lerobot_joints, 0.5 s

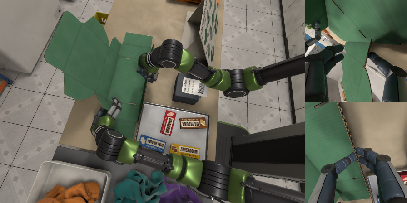R joints -9 27 96 -11 -81 -167, 668 -154 56, 5 -1 -100, -99 12 -5, 0, tips 0 -6 144, 12 6 146, -12 11 146. L joints -3 41 61 23 -62 -113, 789 25 67, 18 -86 -47, 72 44 -54, 54, tips 0 36 146, 12 -35 146, -12 -35 147. Torso joints 497. Base. Camera 590 201 727, 3 -34 -94, -97 -24 5
{"right_j1.pos": -8.6, "right_j2.pos": 26.9, "right_j3.pos": 96.3, "right_j4.pos": -10.6, "right_j5.pos": -81.4, "right_j6.pos": -167.0, "right_grip.pos": 0, "right_thumb_x.pos": 0.0, "right_thumb_y.pos": -5.8, "right_thumb_z.pos": 144.1, "right_index_x.pos": 11.5, "right_index_y.pos": 6.0, "right_index_z.pos": 145.8, "right_middle_x.pos": -11.5, "right_middle_y.pos": 10.5, "right_middle_z.pos": 145.9, "left_j1.pos": -3.3, "left_j2.pos": 40.8, "left_j3.pos": 60.9, "left_j4.pos": 22.6, "left_j5.pos": -62.2, "left_j6.pos": -113.3, "left_grip.pos": 43, "left_thumb_x.pos": 0.0, "left_thumb_y.pos": 36.0, "left_thumb_z.pos": 145.5, "left_index_x.pos": 11.5, "left_index_y.pos": -35.0, "left_index_z.pos": 146.5, "left_middle_x.pos": -11.5, "left_middle_y.pos": -34.9, "left_middle_z.pos": 147.1, "t1.pos": 496.7, "forward.pos": 0.0, "left.pos": 0.0, "turn_left.pos": 0.0}

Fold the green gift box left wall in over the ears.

{"right_j1.pos": -8.6, "right_j2.pos": 26.8, "right_j3.pos": 95.9, "right_j4.pos": -10.7, "right_j5.pos": -81.1, "right_j6.pos": -166.8, "right_grip.pos": 0, "right_thumb_x.pos": 0.0, "right_thumb_y.pos": 14.1, "right_thumb_z.pos": 133.1, "right_index_x.pos": 11.5, "right_index_y.pos": -10.6, "right_index_z.pos": 137.0, "right_middle_x.pos": -11.5, "right_middle_y.pos": -11.5, "right_middle_z.pos": 134.9, "left_j1.pos": -6.2, "left_j2.pos": 41.4, "left_j3.pos": 64.3, "left_j4.pos": 18.1, "left_j5.pos": -72.3, "left_j6.pos": -107.3, "left_grip.pos": 42, "left_thumb_x.pos": 0.0, "left_thumb_y.pos": 36.0, "left_thumb_z.pos": 145.8, "left_index_x.pos": 11.5, "left_index_y.pos": -34.1, "left_index_z.pos": 146.7, "left_middle_x.pos": -11.5, "left_middle_y.pos": -33.8, "left_middle_z.pos": 147.0, "t1.pos": 496.5, "forward.pos": 0.2, "left.pos": 0.0, "turn_left.pos": 0.0}
